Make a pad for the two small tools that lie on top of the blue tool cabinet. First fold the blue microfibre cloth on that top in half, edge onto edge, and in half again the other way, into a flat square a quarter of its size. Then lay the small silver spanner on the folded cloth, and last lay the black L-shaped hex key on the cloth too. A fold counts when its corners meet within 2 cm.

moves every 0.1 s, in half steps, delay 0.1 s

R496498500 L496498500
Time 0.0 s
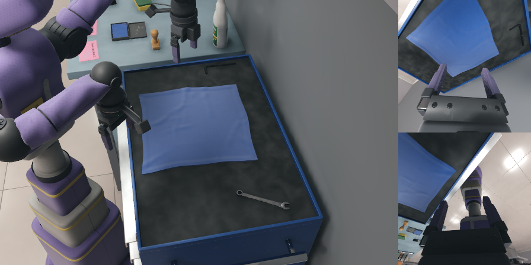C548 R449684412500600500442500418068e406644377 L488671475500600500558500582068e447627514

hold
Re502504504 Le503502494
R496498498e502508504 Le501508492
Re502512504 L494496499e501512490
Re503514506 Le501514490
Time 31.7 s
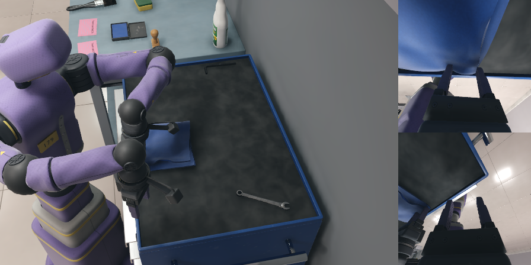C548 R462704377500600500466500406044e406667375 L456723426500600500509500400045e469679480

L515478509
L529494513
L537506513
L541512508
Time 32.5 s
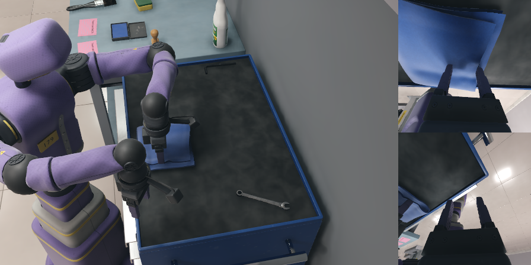C548 R462704377500600500466500406044e406667375 L471721429500600500509500400045e469679485

L553500505
L547502504
L532508503
L520512502
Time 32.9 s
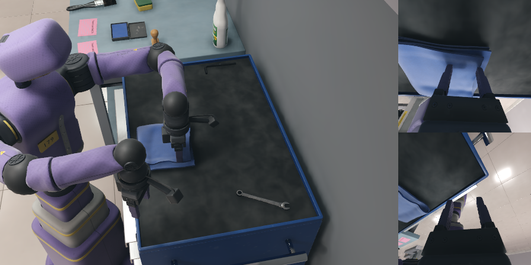C548 R462704377500600500466500406044e406667375 L483721430499600500509500400045e469679484

L510506501
L502502500
hold
hold
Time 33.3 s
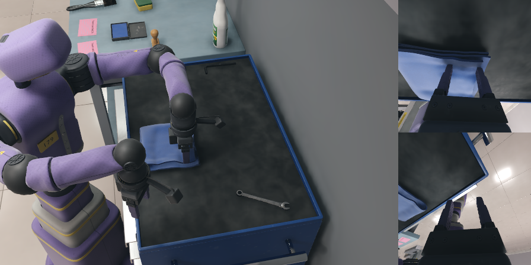C548 R462704377500600500466500406044e406667375 L487723430500600500509500400045e469680484

hold
L500484498500502496494
L505466493499506492500
L518452482494518478494
L532448471491528465500
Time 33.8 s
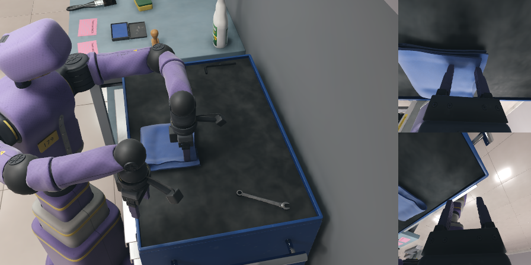C548 R462704377500600500466500406044e406667375 L488720430503600500506499400039e469679483

L541454464488534457495
L548464457488536455500
L554474453488536453500
L558480451488536453500
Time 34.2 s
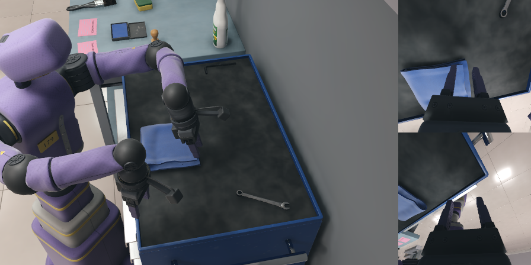C548 R462704377500600500466500406044e406667375 L497710422530595488481493402030e469675482

L561490444488536453500e502510482
L567498438486534453500e504516474
L572506435488530461500e502520460
L570516435491524469500
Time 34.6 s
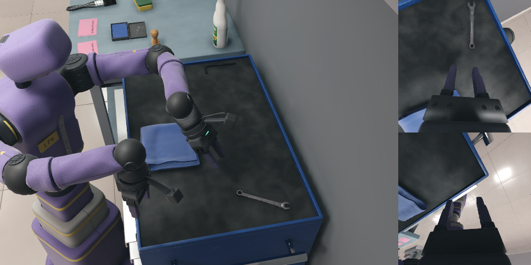C548 R462704377500600500466500406044e406667375 L512708410554578468454496411030e469677478

L557520447494514480500
L539520462497506490500
L518512482497502494500
L502504496
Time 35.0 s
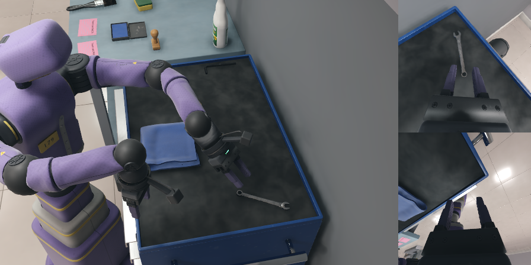C548 R462704377500600500466500406044e406667375 L525712398560568459443500418030e468681467

hold
hold
hold
hold
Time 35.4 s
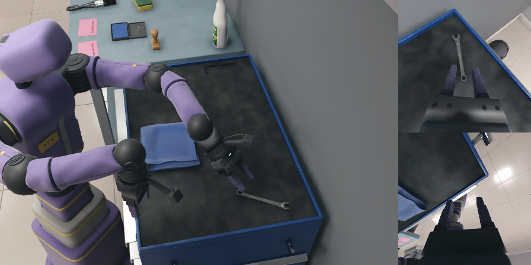C548 R462704377500600500466500406044e406667375 L526713397561567458443500418030e468682466

hold
L492498503
hold
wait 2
L504512496500500502494
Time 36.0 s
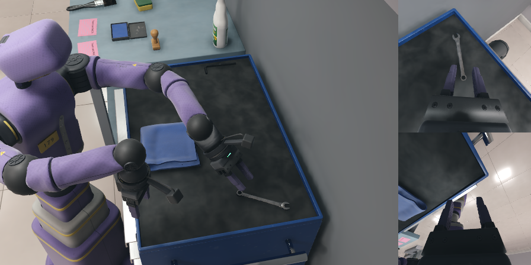C548 R462704377500600500466500406044e406667375 L526713397561567458443500418030e468682467

L513528493502500504500
L515534493
L510534495502500502494
L504528498
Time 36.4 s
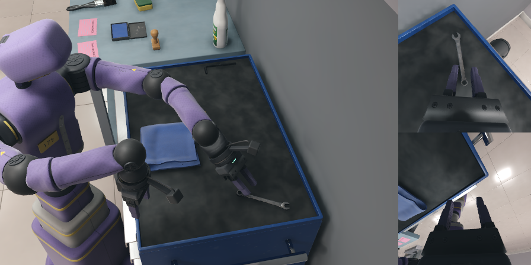C548 R462704377500600500466500406044e406667375 L529718395560568459443500418024e467685462

L498520500500500500494
L496518502
L494514503500498500496
L492508503
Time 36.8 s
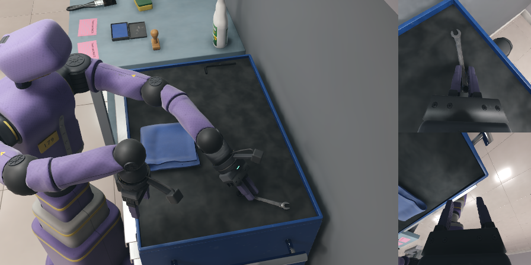C548 R462704377500600500466500406044e406667375 L531724395559569459443500418006e466688458

L492506503502500500497
hold
hold
L489506513503500506500
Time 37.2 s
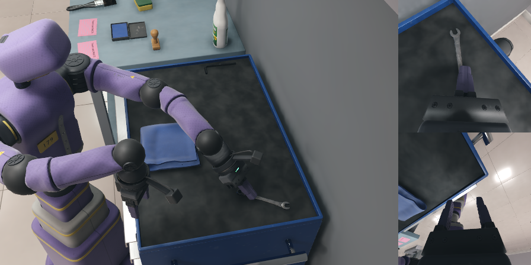C548 R462704377500600500466500406044e406667375 L531724394560569459443501418000e466688457

L482506522507500509500
L477506532511500515500
L471506539512500519500
L468506541514500521500
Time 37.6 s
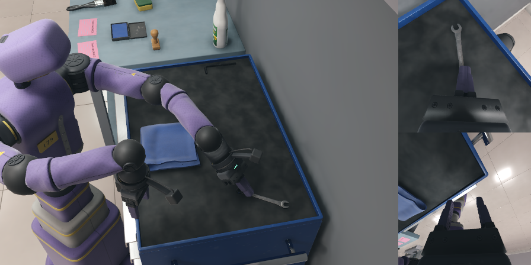C548 R462704376500600500466500406044e406667375 L529724398556574462443501418000e467687460

L468508543516500523500
L468508541514500523500
L470508541514498521500
L470508541516500521500
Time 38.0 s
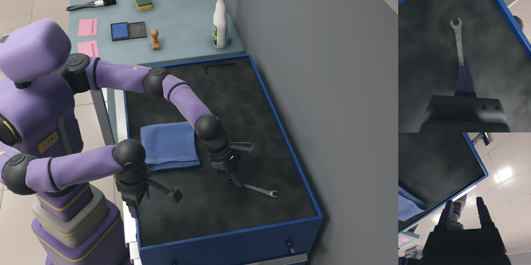C548 R462704377500600500466500406044e406667375 L522724407542586471443500418000e469685467

L469508539516500521500
L475508532512500519500
L480506526509500513500
L486506517
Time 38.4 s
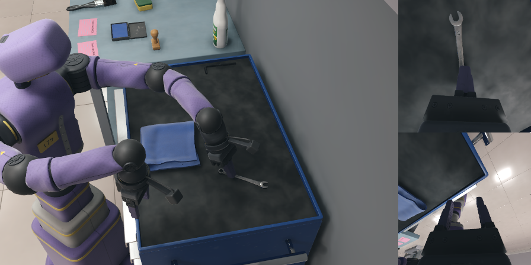C548 R462704377500600500466500406044e406667375 L518725413531592478443500418000e469684469

hold
L494506505
hold
L496502502500498502532
L498486502500496500500
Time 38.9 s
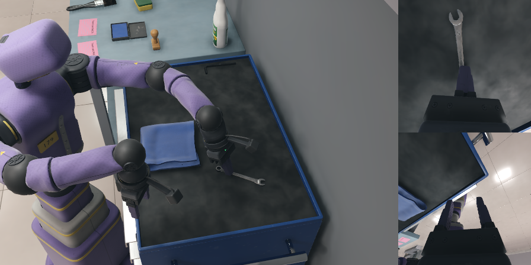C548 R462704377500600500466500406044e406667375 L517725415529594480443500418000e469684470

L500468500497492494500e497480492
L506456495493484485500
L511458493488476479500
L513472493488476479500
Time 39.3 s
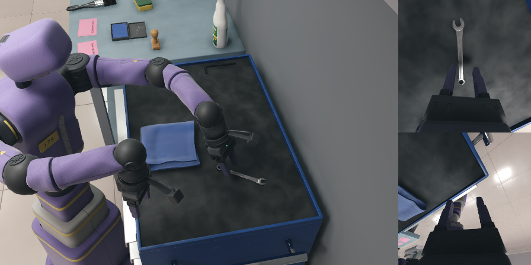C548 R462704377500600500466500406044e406667375 L518719414535591480449501414032e469680470

L509486493490482483500
L502494498495490490500
L498498500
hold
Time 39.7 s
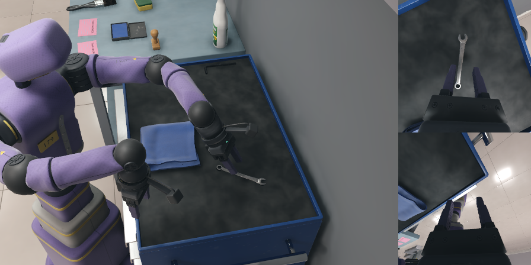C548 R462704377500600500466500406044e406667375 L521715413549585480462500408032e469679471

hold
L500518504500498498500
L507536507
L507536505500498500500
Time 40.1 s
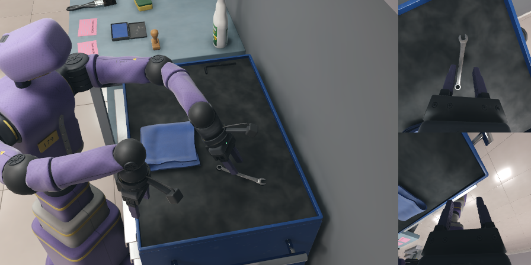C548 R462704377500600500466500406044e406667375 L522717413549585480462500407032e469680471

L502530504
L498524502
L494518503
L494508501
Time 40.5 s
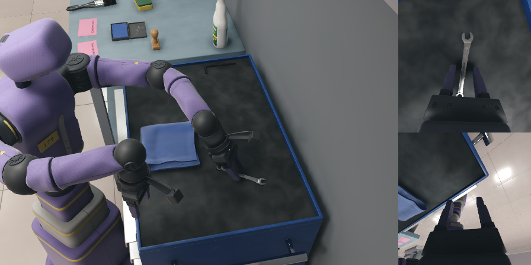C548 R462704377500600500466500406044e406667375 L523725414549585480463500407032e469684471

hold
hold
L496502500500500500493
hold
hold
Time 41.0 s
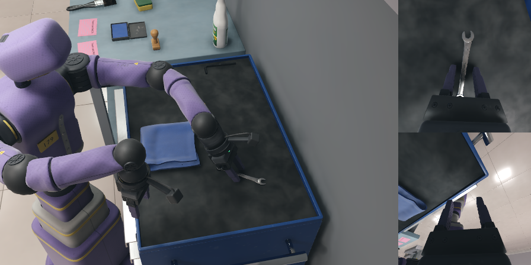C548 R462704377500600500466500406044e406667375 L523726414550584480463500407032e469684471

L494502501500500502493
hold
L494502499500500500493
hold
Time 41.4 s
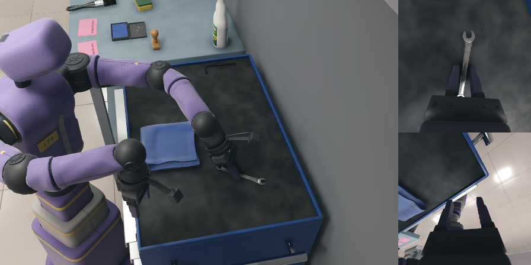C548 R462704377500600500466500406044e406667375 L523726414549585481463500407019e469684471

L496502498500500500495
hold
L496502498500500500496
hold
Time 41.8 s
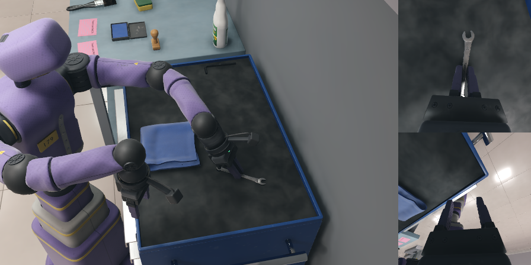C548 R462704377500600500466500406044e406667375 L523726414550585481464500407010e469684471

hold
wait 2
L492486501
L488466503500498500500
L471444511500492500500
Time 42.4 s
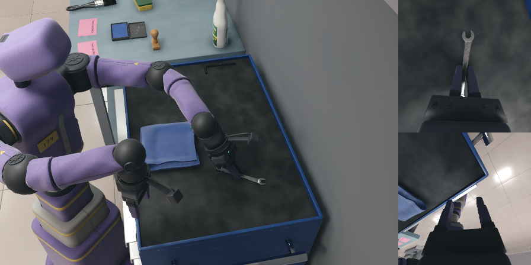C548 R462704377500600500466500406044e406667375 L523724414550585481464500407010e469683471

L449436517500488500500
L428444523500482500500
L414462528500476502500e496474526
L408480530502474502500e496478520
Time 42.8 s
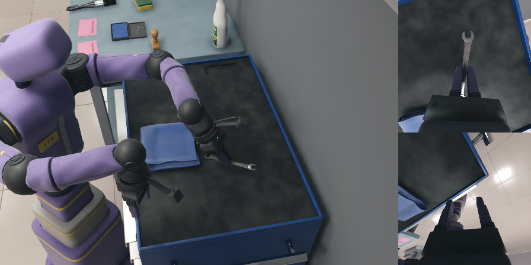C548 R462704377500600500466500406044e406667375 L514713417552584485472500404009e469678477

L405490533502472502500
L405498533502472502500
L404506531500474502500
L404514531500476502500
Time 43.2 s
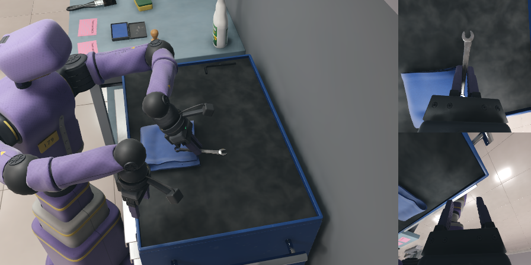C548 R462704377500600500466500406044e406667375 L494710424554584495492500400009e468674482

L408522528502480502500e499490488
L430530522502486502500e499490486
L455536514500490502500e501502488
L474536506
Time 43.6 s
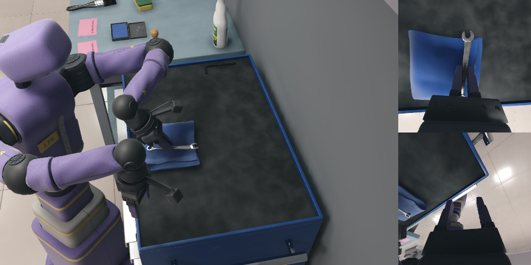C548 R462704377500600500466500406044e406667375 L476715430554584503506500400009e468673481

L488528503
L494516503
hold
hold
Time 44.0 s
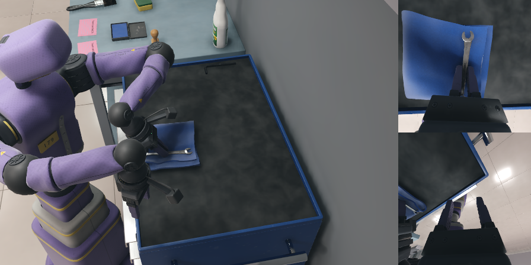C548 R462704377500600500466500406044e406667375 L473721431553585504508500400009e469675480

hold
L498500500502500500518
hold
hold
L496498500
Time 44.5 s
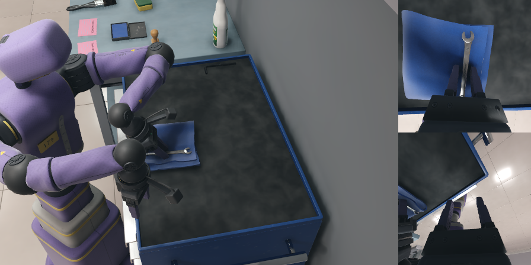C548 R462704377500600500466500406044e406667375 L473721431553584505508500400027e469675480

hold
hold
L496494500
L496484504
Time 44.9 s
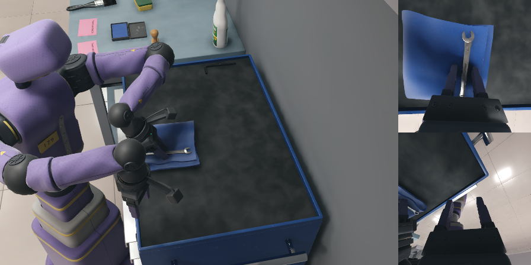C548 R462704377500600500466500406044e406667375 L473721431553584505508500400027e469675480

L499472514498500502500
L507464528
L514462549500498504500
L522464570501496506500
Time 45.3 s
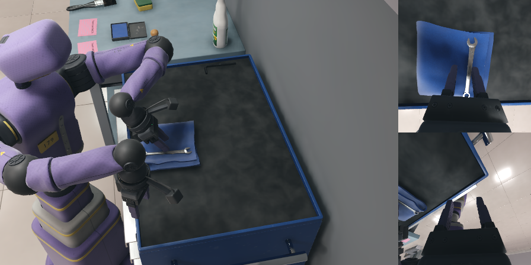C548 R462704377500600500466500406044e406667375 L474715435552585504508500400027e468673485

L528468584
L530476590500498504500
L532484591501498506500
L532488591500498504500
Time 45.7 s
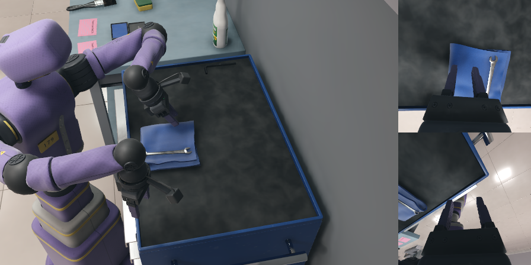C548 R462704377500600500466500406044e406667375 L481709454548588504510499400027e462675504

L532490591500496504500
L532492591502496504500
L533496593502498504500
L535498593500498502500
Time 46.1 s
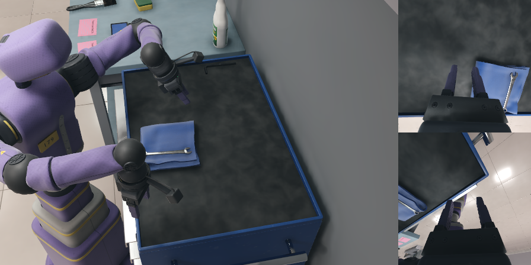C548 R462704377500600500466500406044e406668375 L489708474545589505512500401027e452682521

L535500593500498502500
L532502591502498502500
L532504591502498502500
L535504593502498502500e481514510
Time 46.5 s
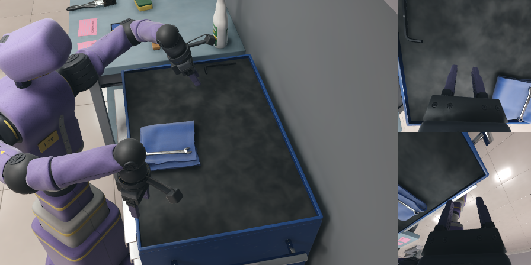C548 R462704377500600500466500406044e406668375 L498708496542591505513499401027e441688530

L533506593e486512505
L532508591502498500500e494508503
L532508591502498500500
L532510591502498500500
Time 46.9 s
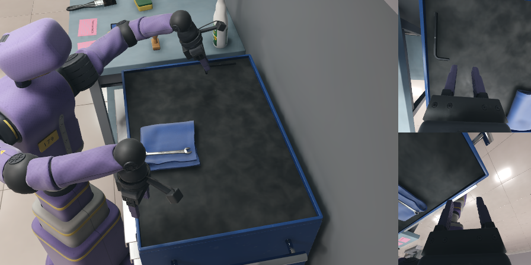C548 R462704377500600500466500406044e406668375 L506710516540591505513499401027e438690531

L528508582
L522506564
L512504539
L503502516
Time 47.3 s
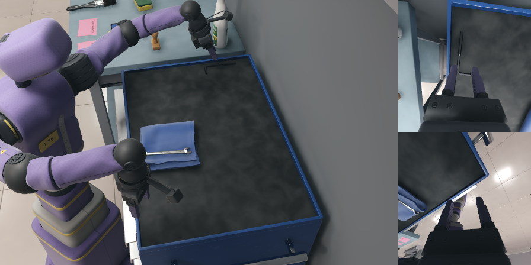C548 R462704377500600500466500406044e406668375 L511712530540591505514499401027e439690531

hold
hold
hold
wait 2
L498496498
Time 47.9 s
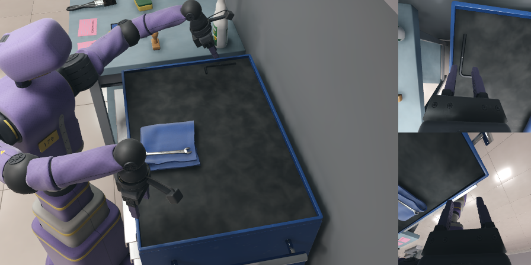C548 R462704377500600500466500406044e406668375 L512712531541591506514500401027e439689530

hold
hold
hold
L502522502500500500493
L509546505
